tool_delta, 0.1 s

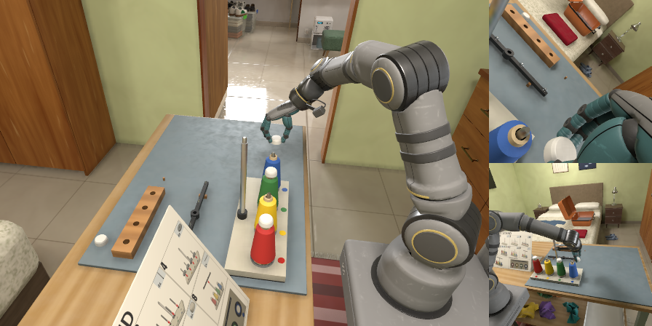R 100 474 767, 0 100 0, -99 0 13, 22, tips 13 20 105, 19 54 105, 4 56 105. Base. Camera 662, 2 59 81, 100 -3 0

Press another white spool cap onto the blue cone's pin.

R501502495500500500485t502516496i499489496m500496499 B500500500
